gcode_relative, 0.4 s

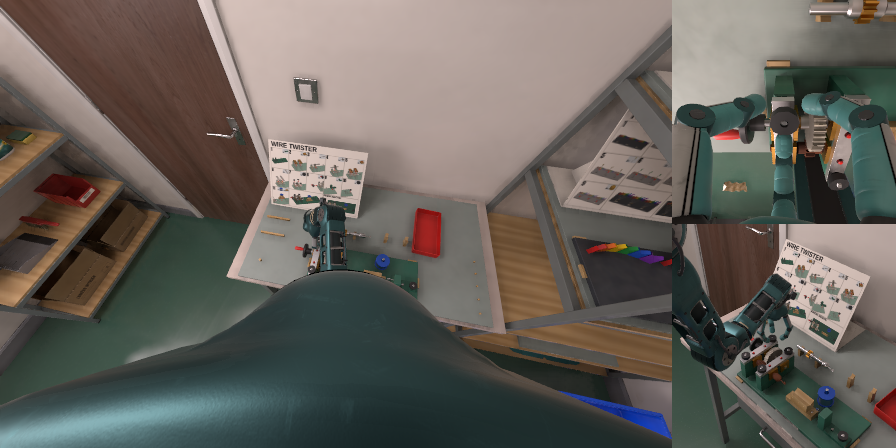R 479 96 131, 0 -1 -100, -61 -79 1, 41, tips 0 -28 152, 24 14 153, -26 15 153. Base. Camera 97 7 912, 50 3 -87, 7 -100 0

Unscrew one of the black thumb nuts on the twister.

G91 G1 X-18.1 Y-0.2 Z-0.4 A0.0 B0.0 C0.0 S39.0
